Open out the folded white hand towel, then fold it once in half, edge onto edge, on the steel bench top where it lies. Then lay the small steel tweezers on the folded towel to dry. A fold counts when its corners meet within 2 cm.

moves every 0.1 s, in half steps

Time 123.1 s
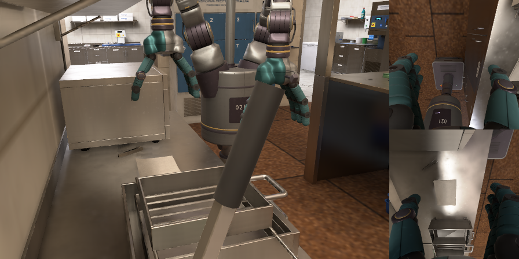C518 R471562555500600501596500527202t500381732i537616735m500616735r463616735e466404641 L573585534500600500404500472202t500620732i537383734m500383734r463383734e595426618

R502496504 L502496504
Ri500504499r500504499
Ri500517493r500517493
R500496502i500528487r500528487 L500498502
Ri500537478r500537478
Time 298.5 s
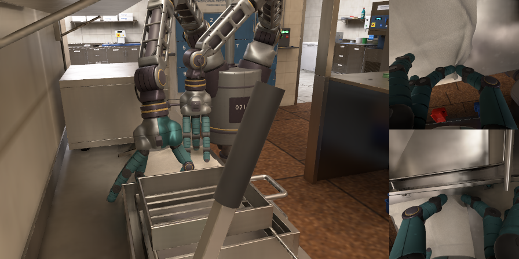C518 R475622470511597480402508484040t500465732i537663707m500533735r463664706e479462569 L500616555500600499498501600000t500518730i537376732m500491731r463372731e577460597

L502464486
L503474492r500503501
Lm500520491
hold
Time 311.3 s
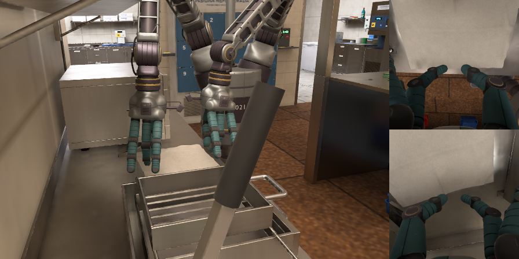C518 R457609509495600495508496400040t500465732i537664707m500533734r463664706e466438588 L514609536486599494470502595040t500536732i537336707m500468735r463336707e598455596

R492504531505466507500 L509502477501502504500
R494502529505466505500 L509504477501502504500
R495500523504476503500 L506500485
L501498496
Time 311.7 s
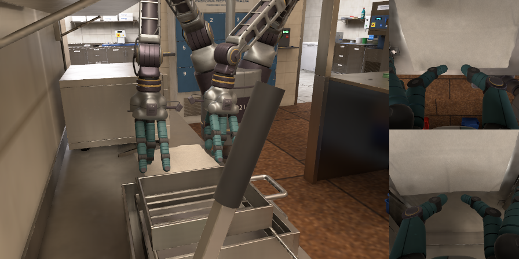C518 R455610513492600496529499404040t500465732i537664707m500533734r463664706e465438590 L515610531484599495472500596040t500536732i537336707m500467735r463336707e601460594

L500496502498500500500
L502496502
hold
hold
hold
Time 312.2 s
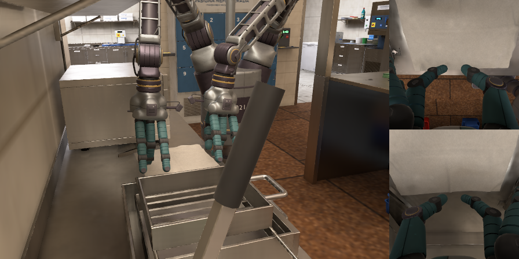C518 R455610513492600497528499404040t500465732i537664707m500533734r463664706e465438590 L515610531484599494472501596040t500536732i537336707m500467735r463336707e601460594

R502494504
hold
hold
hold
R501512510500496500500t500498500m500502500 L498512516500498502500t500501500m500498500
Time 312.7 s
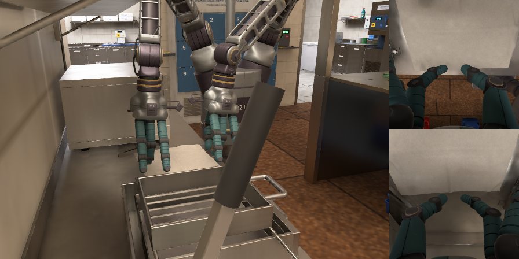C518 R455610513492600497528499404040t500465732i537664707m500533734r463664706e465438590 L515610531484598494471501596040t500536732i537336707m500467735r463336707e601459594

R502530518500494500500 L495528527499496504500
R503540520500494500500m500501500 L494538533499494506500
R502538518498494500500 L496536529497494504500
R502530514 L499530522498496502500
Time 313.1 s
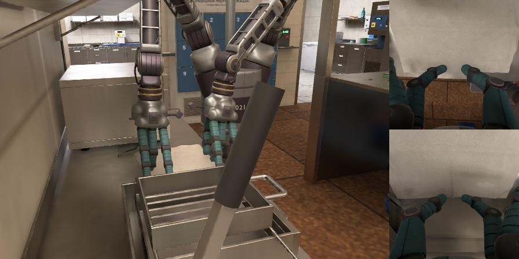C518 R456619517492600497532499405043t500463732i537664707m500534734r463664706e464441587 L514618537481598493468501595043t500537732i537336707m500466735r463336707e599460594

R501524508 L498522514
R502520502 L501518504
R502520504 L502518502
L502512502
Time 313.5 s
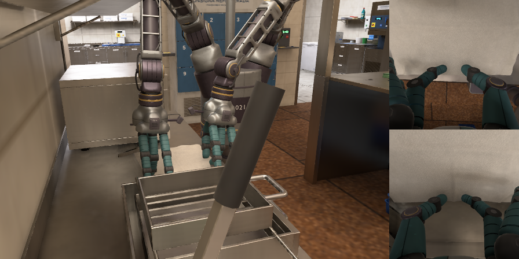C518 R456623517492600497532500405042t500464731i537664707m500534734r463664706e465444585 L513622537481598493467500595043t500536732i537336707m500466735r463336707e597462593

R500504502
Rt500499501
L502506502498500500500t500501501
Rt500498501
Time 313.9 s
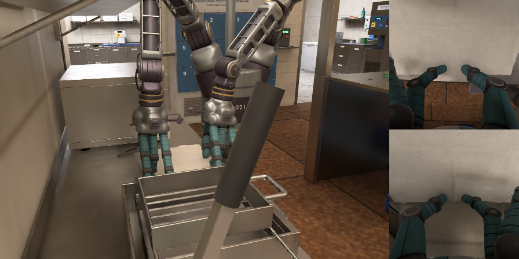C518 R456623517492600497532500405042t500464731i537664707m500534734r463664706e465444584 L513622537480598494468500595042t500536732i537336707m500466735r463336707e598463593

hold
R500502502498500500500 Lt500502501
Rt500501501m500498500 L502506502498500500500t500498500m500503500
Rt500503501m500496500 Lt500496500m500505500
R500502502498500500500m500496500
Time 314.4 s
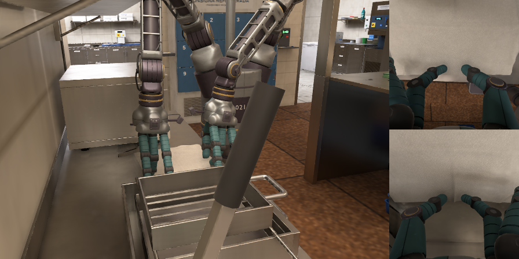C518 R455623518492600498532500405040t500465732i537664707m500533734r463664706e465445584 L513622537480598494468499595041t500536732i537336707m500468734r463336707e599463593

Rt500504500m500496500 Lm500505500
R502504500498500500500t500505500m500496500 Lt500495500m500505500
Rm500496500
Rt500505500m500496500 Lm500505500
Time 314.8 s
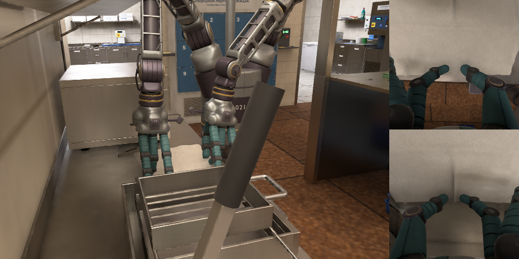C518 R455623518492600498532501405032t500468732i537664707m500528734r463664706e465445584 L513622538480598494468499595032t500533732i537336707m500473734r463336707e599463593

Rt500505500m500496500 L504504499498500498500t500495500m500505500
Rm500496500
Rt500505500m500496500 Lt500495500m500505500
Rt500505500m500496500 Lt500495500m500505500
